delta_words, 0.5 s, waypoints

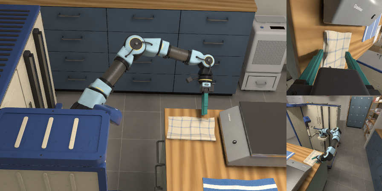R 318 1297 1292, -4 66 -75, -2 -75 -66, 57. Camera 2242, 1 68 73, 100 -2 0

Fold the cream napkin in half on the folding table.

R right 2 up 62 away 28 tipaway 15 tipright 1 open 22
